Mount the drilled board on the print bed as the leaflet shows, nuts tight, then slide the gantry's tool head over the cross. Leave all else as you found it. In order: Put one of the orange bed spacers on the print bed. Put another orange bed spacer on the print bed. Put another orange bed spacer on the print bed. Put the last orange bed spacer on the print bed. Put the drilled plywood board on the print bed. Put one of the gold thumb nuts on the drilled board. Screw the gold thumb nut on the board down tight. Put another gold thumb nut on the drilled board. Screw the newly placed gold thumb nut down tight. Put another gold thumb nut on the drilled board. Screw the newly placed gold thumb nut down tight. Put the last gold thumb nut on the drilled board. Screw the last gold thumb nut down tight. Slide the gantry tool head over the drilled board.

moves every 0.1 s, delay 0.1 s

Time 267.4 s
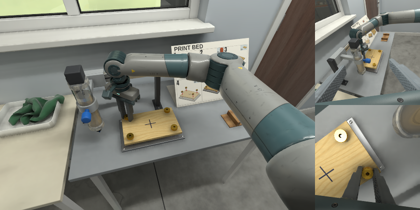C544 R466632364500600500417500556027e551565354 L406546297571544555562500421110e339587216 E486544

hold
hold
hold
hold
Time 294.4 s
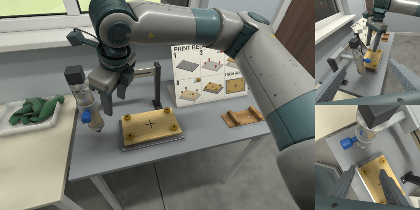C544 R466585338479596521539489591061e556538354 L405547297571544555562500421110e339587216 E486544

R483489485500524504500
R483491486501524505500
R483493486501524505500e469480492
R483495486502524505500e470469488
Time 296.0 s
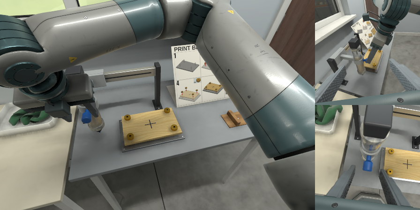C544 R446584326490590541597500525061e523522345 L406547297571544555562500421110e339587216 E486544

R499517507
R499525511499499500500
R499526511
R499519508
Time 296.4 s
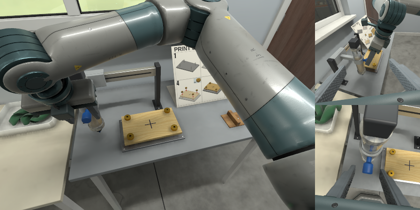C544 R445590328490591541597500525061e524526346 L406547297571544555562500421110e339587216 E486544

R500511504
R500504501
hold
hold
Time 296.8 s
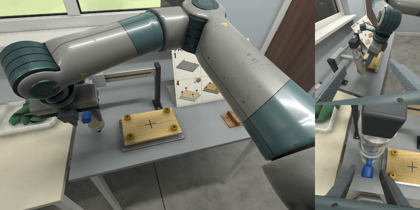C544 R444594330489591541597500526061e524530347 L406547297571544556562500421110e339587216 E486544

R501499499500500500460
R501499499500500500460
R501499499500500500460
hold
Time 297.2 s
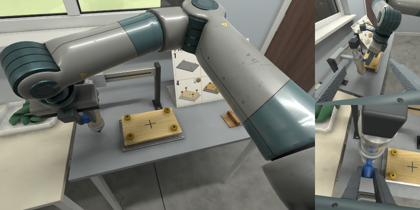C544 R444594330489591540597500526027e524530347 L406547297571544555562500421110e339587216 E486544

R502499500
R508499501
R516499503
R529499507
R539499509
R546499511
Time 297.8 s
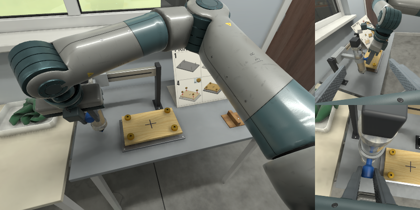C544 R447594331489591541597500526027e528530348 L406547297571544555562500421110e339587216 E486544

R547499512
R547499512e547499507
R547499512
R547499512
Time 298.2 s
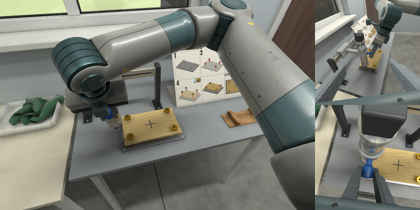C544 R463594335489591540597500526028e543530352 L406547297571544556562500421110e339587216 E486544

R547499513
R547499513
R547499513
R547499513
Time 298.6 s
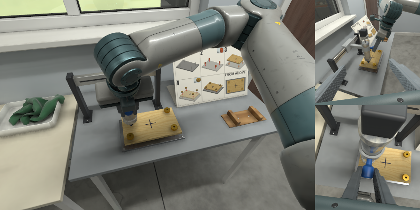C544 R476594338488591540596501526028e560531353 L406547297571544556562500421110e339587216 E486544

R544499513
R535499510e537500494
R524499508
R516499505
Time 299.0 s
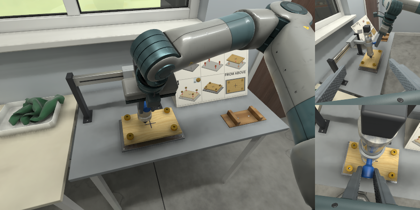C544 R491594342488591540596501527028e576533351 L405546297571544556562500421110e339587217 E486544

R511499504
R508499504
R506499503
hold
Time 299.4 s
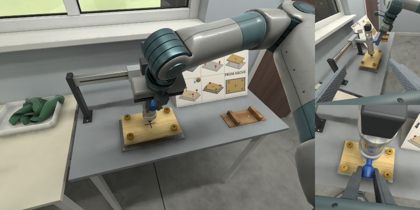C544 R495594343488591540596501527028e581532350 L405547297571544555562500421110e339587217 E486544

hold
hold
R504499503501501500534
hold
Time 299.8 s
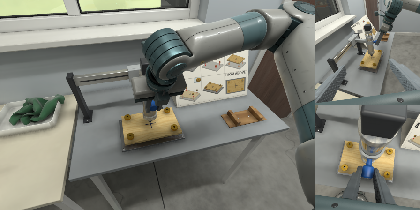C544 R495594343488591540596501527028e582532350 L406547297571544556562500421110e339587217 E486544

hold
hold
R501494496
R502487493
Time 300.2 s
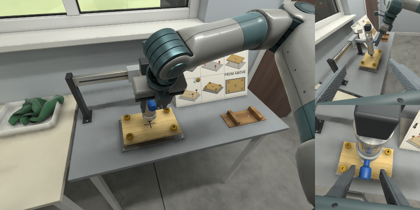C544 R496594344489591540597501526062e581532350 L405547297571544555562500421110e339587216 E486544

R503479490
R504475488
R505472487
R505471486
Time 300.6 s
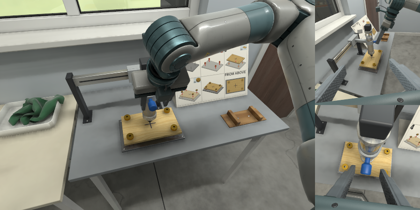C544 R497587341489591541597501526062e581528349 L405547297571544555562500421110e339587216 E486544

R505469486
R505469486
R504474488
R503485492
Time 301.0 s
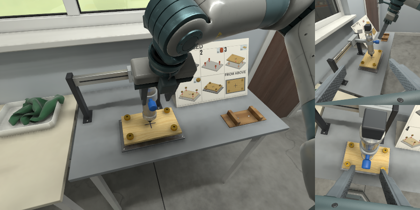C544 R498578337488591541597501526062e581521347 L405547297571544555562500421110e339587216 E486544

R502493496
hold
hold
hold
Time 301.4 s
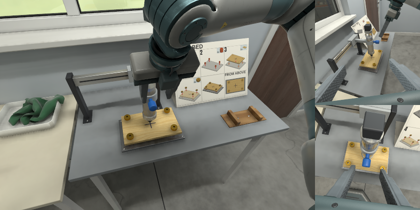C544 R498575335489591541597500526062e581518346 L405547297571544555562500421110e339587216 E486544

hold
hold
hold
hold
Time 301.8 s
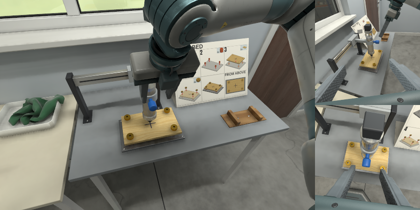C544 R498575335489591541597500526062e581518346 L405547297571544555562500421110e339587216 E486544

hold
hold
hold
hold
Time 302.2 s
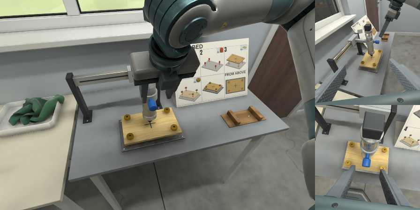C544 R498575335489591540597500526062e581518346 L405547297571544555562500421110e339587216 E486544

done
